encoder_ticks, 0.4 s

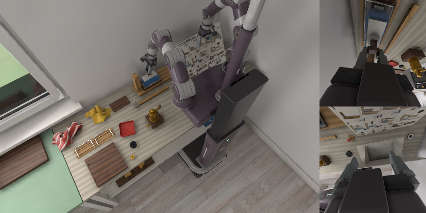R joints 6 1 23 119 0 37 -6, 351 -219 350, 0 0 -100, 0 -100 0, 94. L joints -13 48 31 65 -29 44 -56, 519 161 172, 1 34 -94, -100 1 0, 33. Torso joints 836. Base. Camera -404 583 1345, 45 -23 -86, -56 -82 -7
2116,2062,2307,3399,2048,2472,1980,94,1902,2597,2397,2789,1721,2547,1415,33,836,0,0,2048

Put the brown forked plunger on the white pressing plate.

2116,2062,2307,3399,2048,2472,1980,94,1903,2607,2398,2784,1718,2542,1419,21,836,0,0,2048
